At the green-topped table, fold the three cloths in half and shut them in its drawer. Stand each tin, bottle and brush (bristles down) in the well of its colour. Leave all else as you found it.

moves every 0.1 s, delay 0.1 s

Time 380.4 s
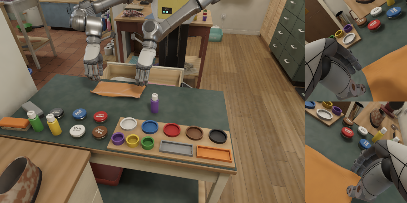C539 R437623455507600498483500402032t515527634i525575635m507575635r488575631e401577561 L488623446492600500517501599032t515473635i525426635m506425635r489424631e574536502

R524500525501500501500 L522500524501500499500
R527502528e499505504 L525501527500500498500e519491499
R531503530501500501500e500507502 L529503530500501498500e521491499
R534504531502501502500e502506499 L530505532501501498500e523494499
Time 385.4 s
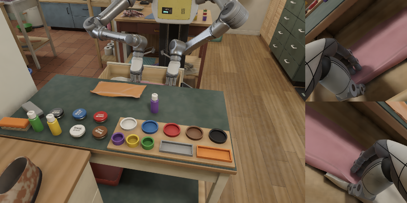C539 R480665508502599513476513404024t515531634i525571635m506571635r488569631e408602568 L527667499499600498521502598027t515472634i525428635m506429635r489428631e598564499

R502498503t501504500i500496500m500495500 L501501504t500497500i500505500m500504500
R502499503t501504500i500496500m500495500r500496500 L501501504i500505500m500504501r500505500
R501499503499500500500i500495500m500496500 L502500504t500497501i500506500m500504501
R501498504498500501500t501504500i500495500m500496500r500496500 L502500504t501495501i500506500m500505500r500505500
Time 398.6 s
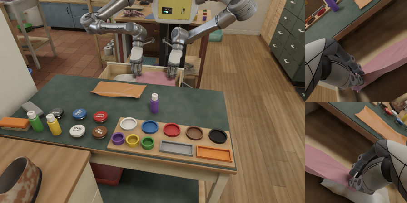C539 R481650508503600499479500402002t517543634i525560635m506561636r489555631e404597569 L527650501496600501520500598000t517457636i526444636m506444636r489448632e605555499

Rt501510497i499493498 Lt502484494
Rt501510497 Lt502484494
R501500502t501511497r500499500 L501500502t502484494
R501502504500499501500t501511496 L501502503499500499500t502483495
R502504507t501511496m500494498 L501505506t502483495
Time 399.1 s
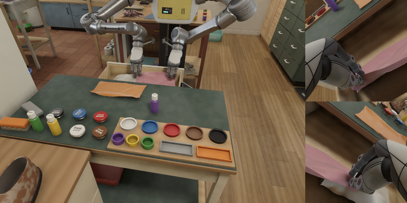C539 R481651508503600499479500402002t517543634i525559635m506561636r489554631e404597569 L527651502496600501520500598000t517457636i526444636m506444636r489448632e605555499

R502506509500499502500t501511496r500499500 L501508508500499498500t502483495
R502509509501499502500t501511496 L501510509500499498500t502484494
R502510509t501512496 L502511508499499498500t502484494
R502511508500499501500t501512496 L502512508t502484494e493510500
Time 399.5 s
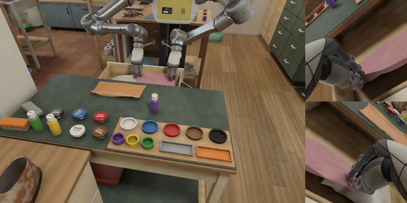C539 R481654512501600500481500402002t517542634i525559635m507560636r489553631e404598570 L528655505499600500519500598000t517457636i526444636m506444636r489448632e603558499

R502511507t501512496 L502513507t502483495
R502510506t501512496 L501513506t502483495
R502509504t501512496 L501513505t502483495
R501508503t501512496 L501511503t502484494
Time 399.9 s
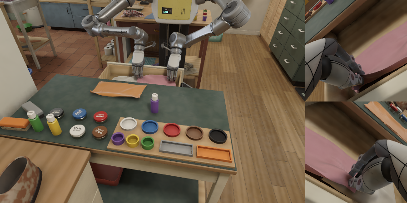C539 R482659514500600500482500402002t517542634i525559635m507560636r489553631e405601571 L528660507500600499519501598000t517457636i526444636m506444636r489448632e601563499

R500506502t501512496 L501508502t502484494
R500504500t501510497i499494498m500495498r500501500 L501504501t502484494
R500501497t500504498i499498499m500499498r500505500 Lt502483495
R500499495t500499500i500502500m500501499r500508500 Lt502483495
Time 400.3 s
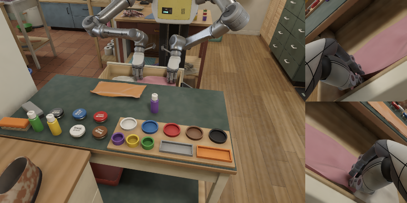C539 R482661514500600500482500402002t517542634i525559635m507560636r489553631e405602572 L528663507500600499519501598000t517457636i526444636m506444636r489448632e600567499

R499498494t499493500i500506500m500505499r500511500 L501500501t502483495
R499497495t499497500i500503500m500502499r500506500 Lt502484494
R500495496t499494500i500505500m500504500r500506500 Lt502484494
R500491497t500498500i500502500m500501500r500502500 Lt502484494
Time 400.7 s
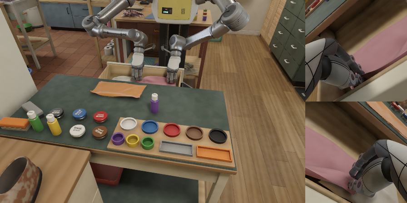C539 R481661512500600500482500402010t516538634i525564635m507564635r489564631e405601571 L528663507500600499519501598000t517457636i526444636m506444636r489448632e600567499

R500487498t499495500i500505500m500505500r500505500 Lt502483495
R499484499t500498500i500502500m500502500r500502500 Lt502483495
R497484499499500499500t499495500i500505500m500505500r500505500 Lt502483495
R494485499498500498500t500498500i500502500m500502500r500502500 Lt502484494
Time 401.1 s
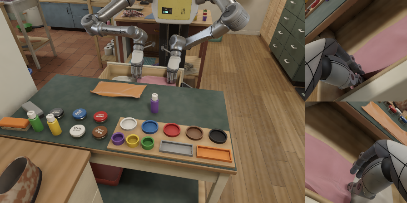C539 R481656511500600500482500402018t516533634i525568635m507568635r489568631e404599570 L528664507500600499519501598000t517457636i526443636m506444636r489448632e600567499

R491487499498500497500t499495500i500505500m500505500r500505500 Lt502484494
R488488499498500498500t500498500i500502500m500502500r500502500 Lt502484494
R486489499498500498500t499497500i500503500m500503500r500503500 Lt502483495
R485490499t500499500i500501500 Lt502483495
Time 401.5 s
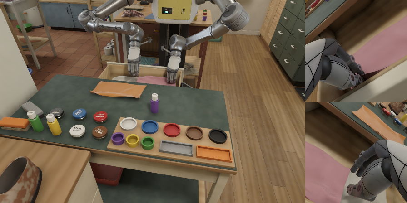C539 R476650510504600497482498402027t515529634i525572635m507572635r489572631e400594573 L528664507500600499519501598000t517457636i526444636m506444636r489448632e600567499

R484492498e491491512 Lt502483495
R482493498499501500500i500499500m500499500r500499500e491491513 Lt502484494
R479494498m500499500r500499500 Lt502484494
R475495498499500500500t500502500m499500500 Lt502484494
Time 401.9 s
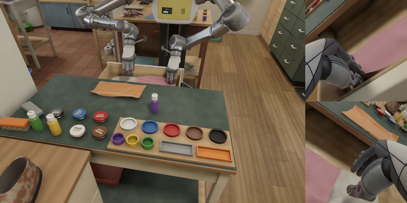C539 R470648509505600496481497402028t515528634i525573635m507573635r489574631e396589578 L528663507500600499519501598000t517457636i526443636m506444636r489448632e600567499

R471495498t501507499i500497500m500499500r500499500 Lt502483495
R469496498499500501500t500501500i500499500m500499500 Lt502483495
R470497497t500504499i500497499m500498500r500499500 Lt502483495
R475498498499500500500t500498500i501500500r500499500 Lt502484494
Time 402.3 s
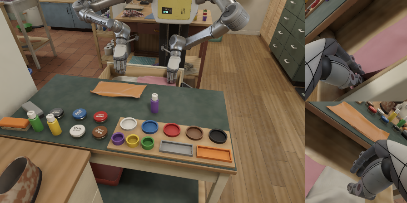C539 R456646507504600494481495402023t516532634i525570635m507572635r489572631e390581586 L528663508500600499519501598000t517457636i526443636m506444636r489448632e600567499

R480498499i500501500 Lt502484494
R487498500 Lt502484494
Lt502483495
Lt502483495
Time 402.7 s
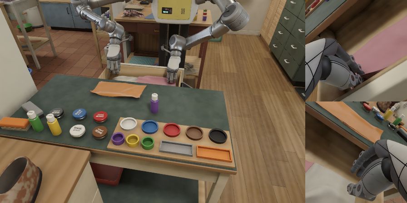C539 R449646507505600494481495402024t515531634i525571635m506571635r489571631e387575591 L528663508500600499519501598000t517457636i526444636m506444636r489448632e601567499

Lt502483495
Lt502484494
R499501500 Lt502484494
R497503498501500501500t500505499i500498499m500499499 Lt502484494
R494506496502500501500t500499500i500501500m500501500r500499500 Lt502483495
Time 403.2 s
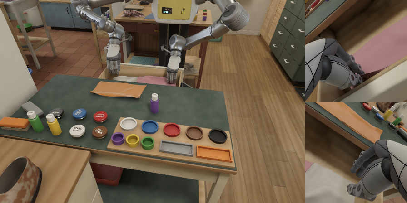C539 R448646506505600494481495402024t515531634i525571635m506571635r489571631e387575592 L528663507500600499519501598000t517457636i526444636m506444636r489448632e600567499

R491508494503501501500t500502500i500499500m500499500 Lt502483495
R489510493504501502500t500498501i500501501m500500501 Lt502483495
R488512492504501502500i500501500m500501500 Lt502484494
R489513493503501502500t500504500i500498500m500499500r500499500 Lt502484494
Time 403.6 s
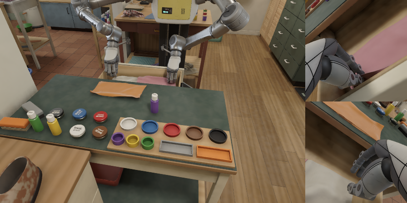C539 R444650504503600498480499402022t516532634i525570635m506570635r489570631e388576590 L528663507500600499519501598000t517457636i526443636m506444636r489448632e600567499

R491513495502501501500t500501500i500499500 Lt502484494
R494513497502500501500t500502500m500499500 Lt502483495
R497513499t500498500i500499500m500499500 Lt502483495
R499512500 Lt502483495
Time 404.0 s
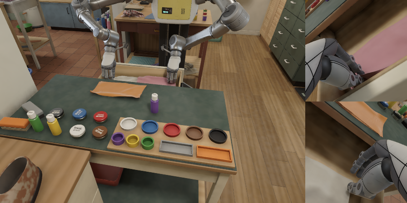C539 R440656502501600503480503402020t516534634i525570635m506569635r489569631e389578588 L528663507500600499519501598000t517457636i526444636m506444636r489448632e600567499

R500512501 Lt502484494
R500512501 Lt502484494
R500512500 Lt502484494
R500511501 Lt502483495
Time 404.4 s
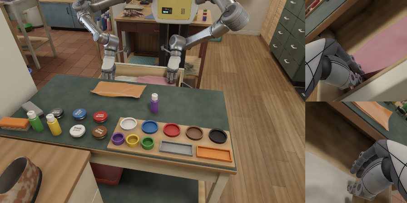C539 R439662501501600503480503402021t516532634i525569635m506569635r489569631e390581588 L528663508500600499519501598000t517457636i526444636m506444636r489448632e600567499

R501510501 Lt502483495
R501508501 Lt502483495
R501506501 Lt502484494
R501503501 Lt502484494
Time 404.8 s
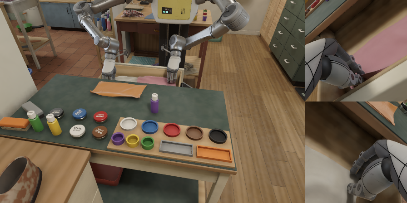C539 R439666501501600503480503402021t516532634i525569635m506569635r489569631e391584588 L528663507500600499519501598000t517457636i526443636m506444636r489448632e600567499

Lt502484494
Ri500501500r500498500 Lt502483495
R501501502t500504499i500499500m500499500r500495500 Lt502483495
R501501503t501508498i500496499m500498499 Lt502483495
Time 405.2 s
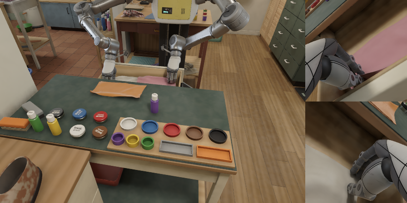C539 R439667501501600503480503402021t516532634i525569635m506568635r489568631e391585588 L528664508500600499519501598000t517457636i526444636m506444636r489448632e600567499

R501500503t501511497i500495498m500497499 Lt502484494
R501500503t500508498i499496499 Lt502484494
R502500503t500505499r500499500 Lt502484494
R502499504t499503499i500498500 Lt502483495
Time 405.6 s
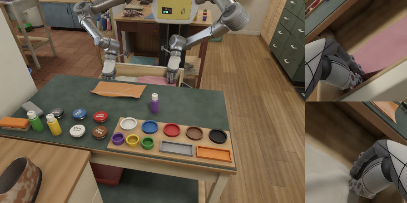C539 R439667502501600503480503402008t517541632i524564634m506566634r489564631e391585588 L528664507500600499519501598000t517457636i526444636m506444636r489448632e600567499

R501499504t499502500m500499500r500499500 Lt502483495
R501498503t499502500i500498500r500498500 Lt502483495
R501498503t499502500i500498500m500498500 Lt502484494
R501498503t499502500r500498500 Lt502484494
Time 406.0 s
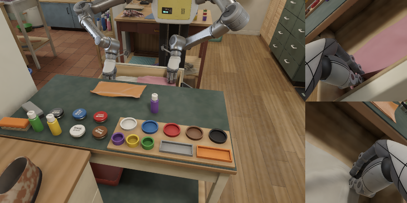C539 R440667503501600503480503402004t518544632i524562634m506565634r489563631e390584589 L528663507500600499519501598000t517457636i526443636m506444636r489448632e600567499

Rt499502500i500498500m500498500 Lt502484494
Rt499502500i500498500m500498500r500498500 Lt502483495
Rt499502499i500498500m500498500 Lt502483495
R501498500t499502499i500498499m500498500r500498500 Lt502483495
R501495501t499502499i500498499m500498500r500498500 Lt502484494
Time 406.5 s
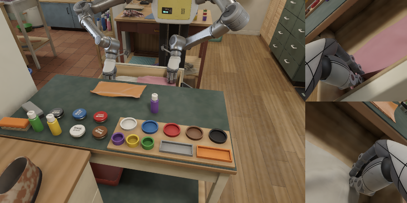C539 R440667504501600503480503402000t518546632i524560634m506562634r489560631e390584589 L528664507500600499519501598000t517457636i526444636m506444636r489448632e600567499

R501492501t499502500 Lt502484494
R501490501499500500500t499502500 Lt502484494
R501488501t498492503i500504502m500501501r500499500 Lt502483495
R500486501499500501500t499495503i500501502m500498501r500496500 Lt502483495
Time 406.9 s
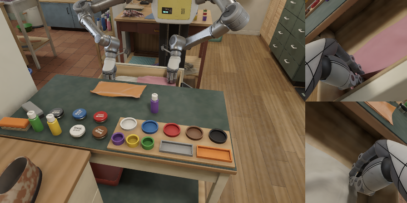C539 R440665504501600502480503402000t518547631i524559633m506560634r489559631e390583589 L528663507500600499519501598000t517457636i526444636m506444636r489448632e600567499

R500485501t499498502m500497501r500497500 Lt502483495
R500486501499500500500t500503501i500496501m500496501 Lt502484494
R500489500t501505500i500495500m500496500 Lt502484494
R500492500499500500500i500494500 Lt502484494
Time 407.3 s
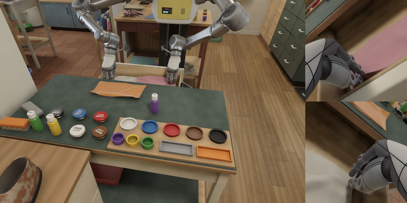C539 R439659504500600501480501402000t517543634i525560636m506558635r489555631e389579590 L528663507500600499519501598000t517457636i526443636m506444636r489448632e600567499

R501494501t500505498i500496498m500498499 Lt502483495
Rt501508497i499495498m500497499 Lt502483495
Rt501511496i499494497 Lt502483495
Rt501512496i498493497m500496498 Lt502484494
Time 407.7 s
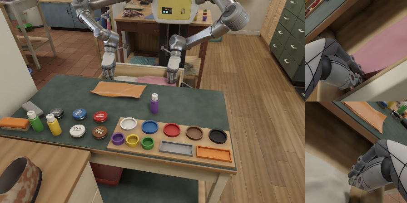C539 R439657504500600500480500402000t518545634i525556636m506555635r489555631e388578591 L528664507500600499519501598000t517457636i526444636m506444636r489448632e600567499

Rt501511496 Lt502484494
R502500500501500500500t501509497i499494498m500498499r500501500 Lt502484494
R503502500504500500500t500502499i500499499m500503500r500504500 Lt502483495
R504504500505500499500t499497500i500501499m500504500 Lt502483495
R502505499t498491501i500506500m500508501r500507500 Lt502483495
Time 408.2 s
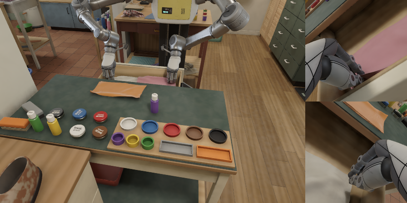C539 R440657504500600503480503402000t518547634i525557636m506555635r489557631e389578589 L528663508500600499519501598000t517457636i526444636m506444636r489448632e600567499

R501507499t499495501i500502500m500503501r500502500 Lt502484494
R501509500t499494500i500504500m500505500r500504500 Lt502484494
R501510500m500502500 Lt502484494
R501511501t499494500i500505500m500506500r500505500 Lt502483495
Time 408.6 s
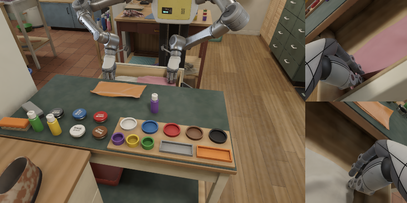C539 R440661504501600505480505402005t517540635i525561635m506561635r489562631e389580588 L528663507500600499519501598000t517457636i526444636m506444636r489448632e600567499

R501511502t499492500i500508500m500507500r500507500 Lt502483495
R501509502t499491500i500509500m500509500r500509500 Lt502483495
R501507501 Lt502484494
R501506500 Lt502484494
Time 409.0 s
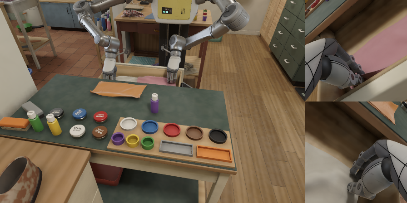C539 R440666504501600505480505402021t515532634i525569635m506569635r489570631e390583588 L528664507500600499519501598000t517457636i526444636m506444636r489448632e600567499

R500504500 Lt502484494
Ri500502501 Lt502483495
Rm500502501 Lt502483495
Ri500503501m500503501 Lt502483495
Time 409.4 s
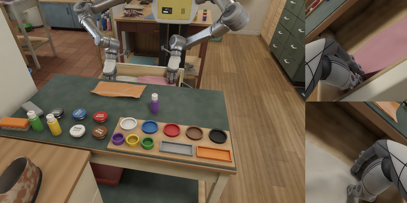C539 R440667504501600505480505402026t515529634i525571635m506571635r489573631e390584588 L528663508500600499519501598000t517457636i526444636m506444636r489448632e600567499

Ri500504501 Lt502484494
Lt502484494
Ri500505501m500503501 Lt502484494
R500502502t500502500i500502501m500501501r500497500 Lt502483495
Rt500506499i500499500m500499500r500494500 Lt502483495
R501502503t501510498i500496500m500498500 Lt502483495
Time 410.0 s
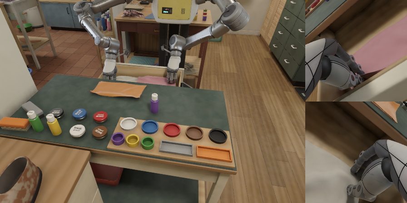C539 R440667504501600504480505402026t515529634i524571635m506572635r489573631e390584588 L528664508500600499519501598000t517457636i526444636m506444636r489448632e600567499

R501502504t501511497i500495499m500497499 Lt502484494
Rt500508498r500498500 Lt502484494
R501501504t500505499i500497499m500498500r500498500 Lt502484494
R501501504t499502500 Lt502483495
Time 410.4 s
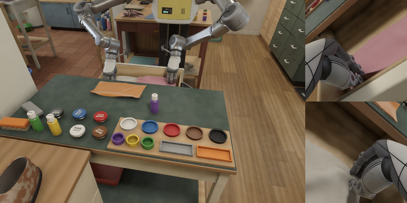C539 R440667504501600504480505402011t517541632i524566634m506569634r489567631e390584589 L528664507500600499519501598000t517457636i526444636m506444636r489448632e600567499

R501501504t499502500i500498500m500498500 Lt502483495
R501500504t499502500r500498500 Lt502483495
R501500504t499502499i500498500 Lt502484494
R501501504t499502499i500498500m500498500r500498500 Lt502484494
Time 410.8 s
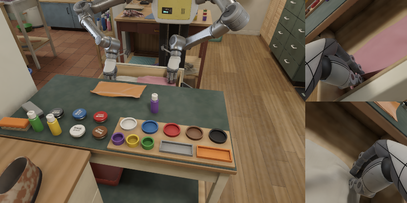C539 R440667505501600505480505402007t517543632i525564634m506567634r489565631e390584589 L528663507500600499519501598000t517457636i526444636m506444636r489448632e600567499

R502501504t499502500 Lt502484494
R502500504t499501500r500499500 Lt502483495
R501500504t499501500i500498500m500499500r500499500 Lt502483495
R501501504t499502500r500498500 Lt502483495
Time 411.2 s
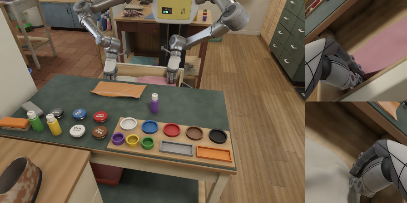C539 R441667506501600505480505402004t518544631i525563634m506565634r489563631e390584590 L528664507500600499519501598000t517457636i526444636m506444636r489448632e600567499

Rt499502500m500499501 Lt502484494
R501500503t499502499i499498499m500498500 Lt502484494
Rt499502499i499497499r500499500 Lt502484494
Rt499502500m500498500 Lt502483495
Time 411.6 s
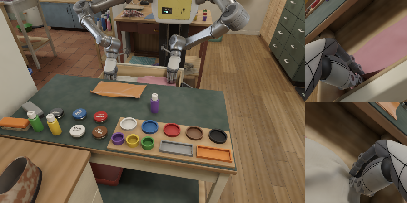C539 R441667507501600505480505402002t518545631i524562634m506564634r489561631e390584590 L528663507500600499519501598000t517457636i526444636m506444636r489448632e600567499

R501500501t499503500 Lt502483495
Rt499503500 Lt502483495
R501500501t499503499i500497500m500498500r500499500 Lt502484494
Rt500504499i500496500r500498500 Lt502484494
Rt500504498i500496499 Lt502484494
Rt500505499i500496499m500497500 Lt502483495
R501499501t500505498m500497499r500499500 Lt502483495
R501496501t500505498 Lt502483495
R501493501499500501500t500505498i499495499r500499500 Lt502484494
